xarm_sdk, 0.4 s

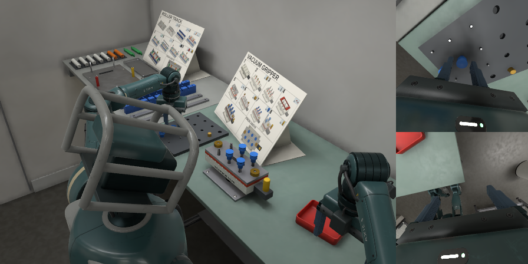R 376 -282 200, 0 0 -100, 0 -100 0, 110. L 465 547 50, 1 0 -100, 72 -69 1, 40. Base. Camera -160 -534 821, 48 69 -54, 82 -57 -1
right.set_servo_cartesian([375.5, -282.0, 199.7, 180.0, 0.0, 0.0])
right.set_gripper_position(850)
left.set_servo_cartesian([464.7, 546.8, 50.3, 179.6, -0.1, 46.3])
left.set_gripper_position(311)
base.move(0.0, 0.0, 0.0)

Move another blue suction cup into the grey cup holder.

right.set_servo_cartesian([375.4, -282.2, 199.7, 180.0, 0.0, 0.0])
left.set_servo_cartesian([464.0, 493.0, 111.2, 179.5, -0.1, 46.2])
base.move(-0.1, 0.1, 0.0)
